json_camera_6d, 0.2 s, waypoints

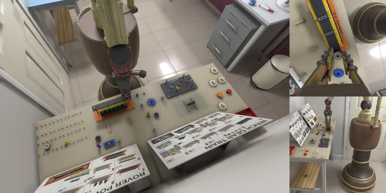R -91 -12 765, -2 48 88, -7 -88 48, 23. Base. Camera 774, 2 -48 -88
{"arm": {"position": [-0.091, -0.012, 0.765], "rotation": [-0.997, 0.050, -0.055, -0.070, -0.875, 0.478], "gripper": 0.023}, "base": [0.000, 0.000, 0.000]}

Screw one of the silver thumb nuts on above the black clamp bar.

{"arm": {"position": [-0.090, -0.013, 0.766], "rotation": [-0.906, -0.378, 0.189, 0.422, -0.793, 0.440], "gripper": 0.000}, "base": [0.000, 0.000, 0.000]}
